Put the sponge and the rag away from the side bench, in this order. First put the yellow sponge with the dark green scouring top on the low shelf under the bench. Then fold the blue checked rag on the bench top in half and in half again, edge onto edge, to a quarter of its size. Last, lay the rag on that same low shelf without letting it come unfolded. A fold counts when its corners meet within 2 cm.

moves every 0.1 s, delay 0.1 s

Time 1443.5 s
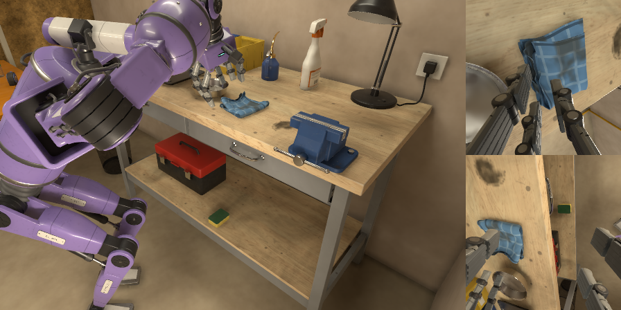C533 R493579458516590540417534456102e449553363 L496598536535588469562453437020e411566606

R510506515500484499478
R511506516500483499500
R511506517499482499482
R510506517499482499500
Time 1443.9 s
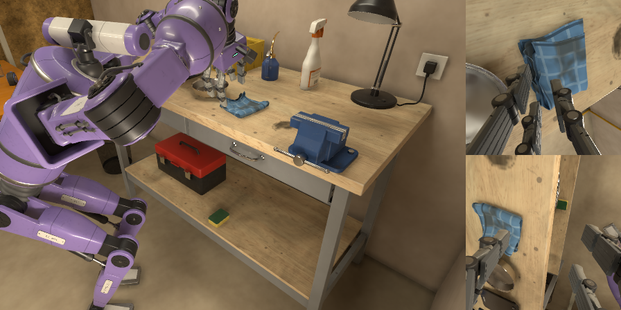C533 R498581464507591541430534438080e456554369 L497598536535589469562454437020e411566606

R510507516499483499489
R511507515500483499500e515503518
R511506516500483499489e514500520
R510506516499483499500e516504522
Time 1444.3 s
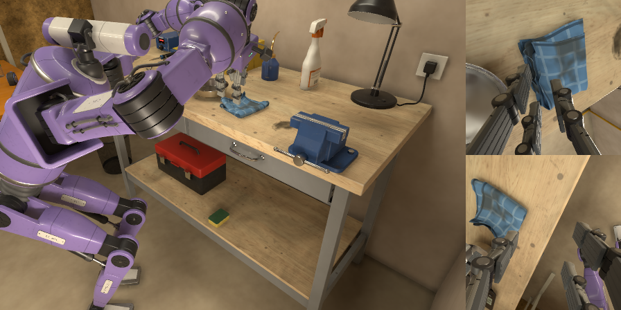C533 R502584471497591541450534420062e464555378 L497598536535589469562454437020e411566606

R510506516499483499490e516504524
R511507516500483499500e515505524
R511506516500483498489
R510507516499483498500
